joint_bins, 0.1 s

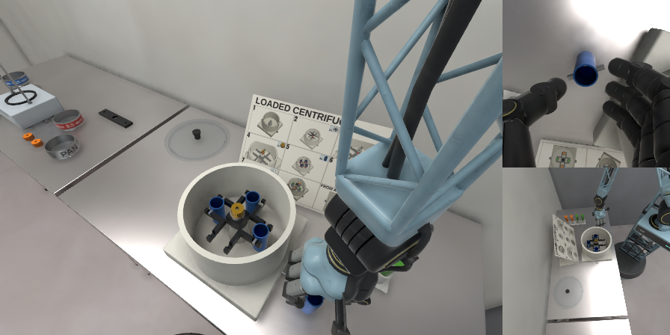R joints 69 33 -2 132 3 15 -138, 216 -441 127, 0 0 -100, 44 90 0, 48, tips 0 -37 176, 30 34 178, 0 35 179, -30 34 178. Torso joints 580. Camera 111 -277 640, 66 -13 -74, -18 -98 1

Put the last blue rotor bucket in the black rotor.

129 132 128 127 129 125 129 81 128 128 128 128 128 128 128 128 128 128 128 128 128
